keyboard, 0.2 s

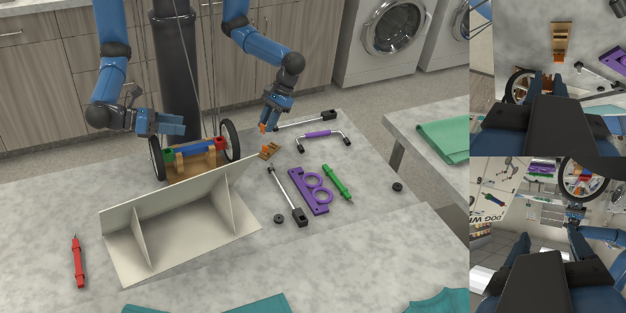R -156 826 1021, 97 24 10, -18 33 93, 72. L 105 956 1179, -36 88 -30, 64 0 -77, 23. Base. Camera 1062, 0 68 73, 100 0 0

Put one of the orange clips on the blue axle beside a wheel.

L> a21 r10 s11 e7 x13
